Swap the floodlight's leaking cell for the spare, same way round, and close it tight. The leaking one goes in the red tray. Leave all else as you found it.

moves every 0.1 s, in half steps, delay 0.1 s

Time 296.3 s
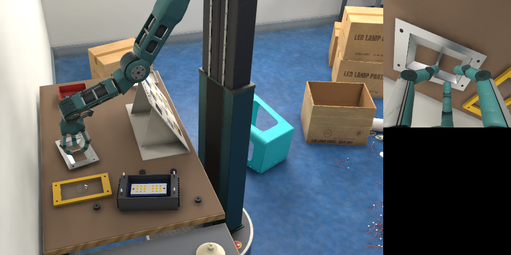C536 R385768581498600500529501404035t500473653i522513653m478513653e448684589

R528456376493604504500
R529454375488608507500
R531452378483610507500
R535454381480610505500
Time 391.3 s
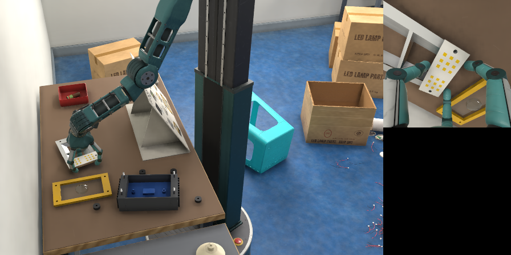C536 R395776570500600500552500415078t500452653i541524652m459524652e455687584

hold
hold
Rt500505500i496498500m504498500
hold
Rt500500499i496498500m504498500
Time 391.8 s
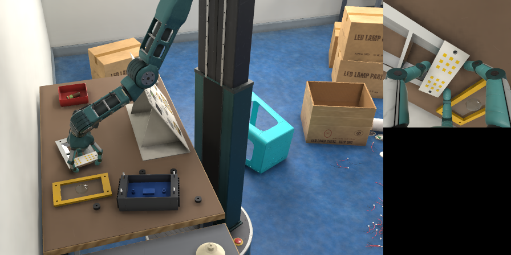C536 R395776570500600500552500415074t500455653i540523652m461523652e455687584

Rt500498500i496498500m504498500
Rt500506499i495497499m505497499
Rt500513498i488493497m512493497
Rt500518496i482490494m518489494
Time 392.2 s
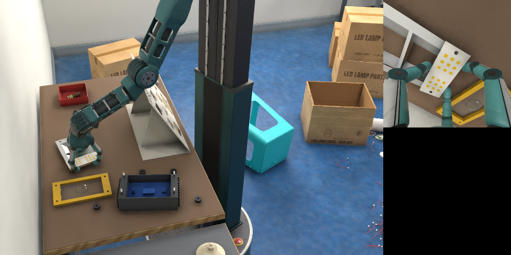C536 R395776570500600500552500415066t500457652i535520652m465520652e455687584

Rt500517496i483490495
Rt500519496
Rt500518496i489494497m511493497
Rt500517497i491495498m509495498
Rt500515497i493496498m508496498
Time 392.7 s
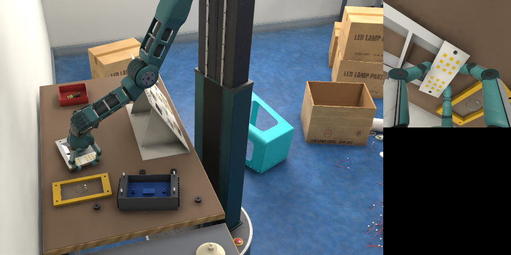C536 R395776570500600500552500415058t500456653i529517651m471517651e455687584

Rt500514497i494497498m506496498
R500498500t500512498i496498499m504498499
R500492500t500511498i497498499m503498499
R500484500
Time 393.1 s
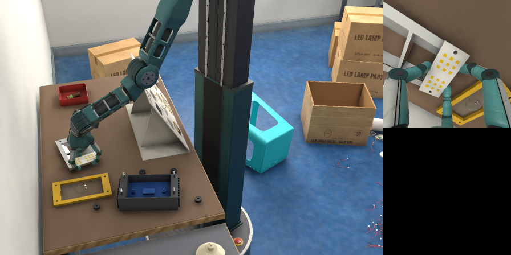C536 R395776570500600500552500415059t500456653i530517651m470517651e455687584

R500472500i496497499m505497499
R500474500t500513498i494497499m506497499
R500484500i493496498m507496498
Ri494497498
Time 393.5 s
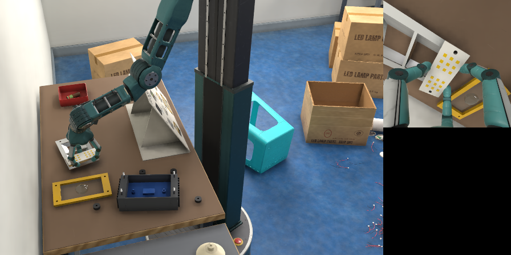C536 R395771570500600500552500415059t500456653i530517651m470517651e457689585

Rt500512498i495498499m505497499
Rt500511498i497498499m504498499
R505494487500496500500t500510498i498499499m503499499
R517484464500490500500m502499499
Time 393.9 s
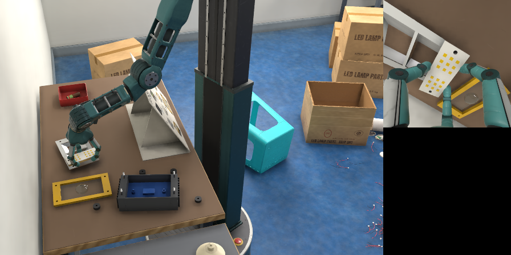C536 R395771570500600500552500415060t500456653i530518651m470517651e458689585

R530472439502482499500m503499499
R541462414502476499500t500512498i495497499m506497499
R547458403500472500500t500513497i493496498m508496498
R547456398499472498500t500514497m508496498
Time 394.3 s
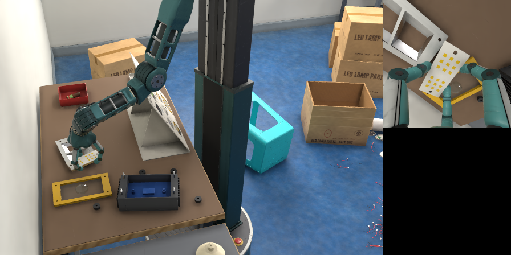C536 R401765555500600501563501423060t500456653i530518651m470517651e462690582

R547456398499472498500t500513498i494497499m506497498
R545454399499472498500t500512498i495498499m505498499
R548456400499482498500i496498499m505498499
R547454398497502499500t500511498i497499499m504499499
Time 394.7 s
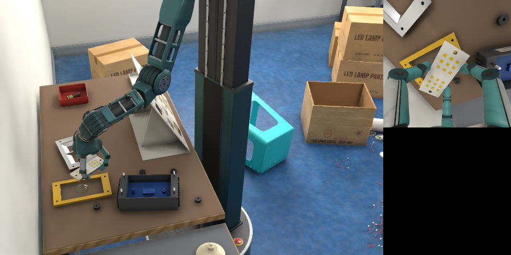C536 R411755534500600501578501437059t500456653i530517651m470517651e466689575

R539464415500534500500t500510498i497499500m503499499
R524476446500568500500m503499499
R509488476499592498500i497499499m503499499
R502496495499600498500i497499499m504499499
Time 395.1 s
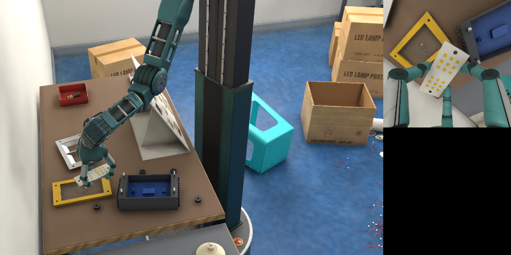C536 R419749519500600500553501416060t500456653i531518652m469518651e463681561

R498498501500600500500
R497498503500598500500
R498498501500598500500t500511498i496498499m505499499
R498498501500600500500
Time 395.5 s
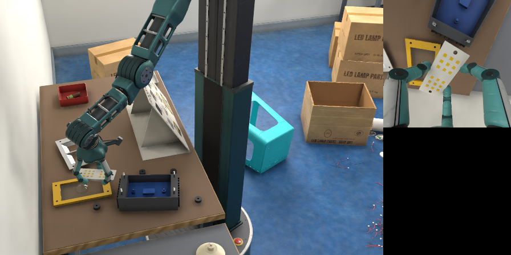C536 R418749519500600500484500401060t500456653i531518651m470518651e453669552

R498496501498600501500
R499498503498600501500
R499500503499600498500i496499499m504499499
R499500503499600498500i496499499m504499499
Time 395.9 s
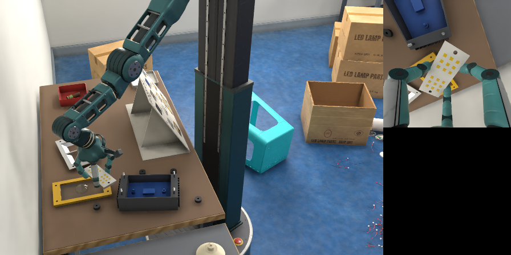C536 R418749519499600500423499437060t500456653i531518651m470518651e446663552

R500498500499598498500t500510498i496499499m504499499
R503500501501598497500i496499499m504499499
R500500500500600500500i496499499m504499499
R501502502500600500500i496499499m505499499
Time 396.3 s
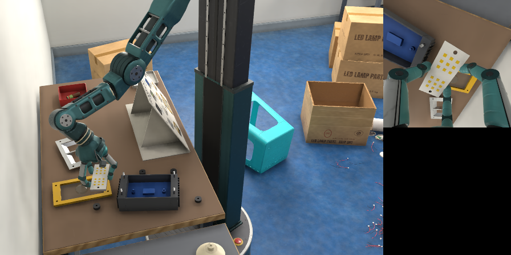C536 R418749519500600501400500503060t500456653i531518651m470518651e446671561

R512500503500598500500t500511498i496499499m505499499
R528500505498600501500i496499499m505499499
R558502507498596501500i496499499m505499499
R591502508497590499500i496499499m505499499
